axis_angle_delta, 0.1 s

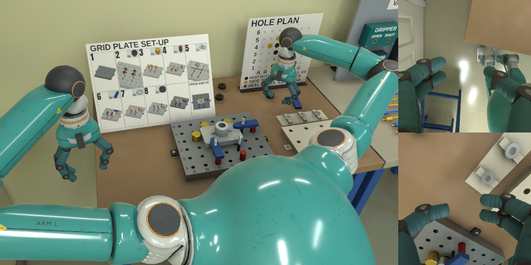R 470 -407 79, -1 0 -100, -90 -44 1, 38, tips 0 -28 129, 12 27 131, -12 27 131. L 339 299 187, 0 0 -100, -10 -99 0, 54, tips 0 36 145, 12 -34 146, -12 -35 146. Base. Camera -269 360 787, 65 -39 -65, -49 -87 3

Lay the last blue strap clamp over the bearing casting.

right position: 1.5 -4.6 -0.1; rotation: -0.02 -0.03 1.00 12.0; gripper: 3.8; thumb: 0.0 0.0 0.0; index: 0.0 0.0 0.0; middle: 0.0 0.0 0.0
left position: 0.0 0.0 0.0; gripper: 5.4; thumb: 0.0 0.1 0.0; index: 0.0 0.0 0.0; middle: 0.0 -0.1 0.0
base: 0.0 0.0 0.0
